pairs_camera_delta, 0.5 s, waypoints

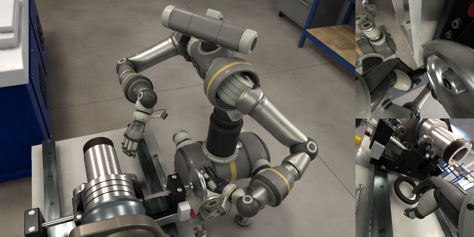R -156 122 1161, -13 85 51, -33 45 -83, 42, tips 13 12 105, 18 66 106, 3 66 105, -10 68 102, -23 69 92. L 81 188 1095, -66 -75 12, 21 -33 -92, 0, tips 13 -41 102, 18 -40 105, 6 -39 104, -10 -38 102, -23 -40 92. Camera 1006, 6 -73 -68

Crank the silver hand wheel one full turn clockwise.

R: position x=+0 y=+1 z=-1 rotation rx=+0.1 ry=+0.0 rz=+0.0 grip=+1 thumb thumb_x=+0 thumb_y=+0 thumb_z=+0 index index_x=+0 index_y=+0 index_z=+0 middle middle_x=+0 middle_y=+0 middle_z=+0 ring ring_x=+0 ring_y=+0 ring_z=+0 little little_x=+0 little_y=+0 little_z=+0 | L: position x=+20 y=+48 z=-43 rotation rx=+1.0 ry=-0.5 rz=+0.1 thumb thumb_x=+4 thumb_y=-24 thumb_z=-14 index index_x=-3 index_y=+16 index_z=-9 middle middle_x=-1 middle_y=+6 middle_z=-4 ring ring_x=+0 ring_y=-1 ring_z=-1 little little_x=+0 little_y=+0 little_z=+0
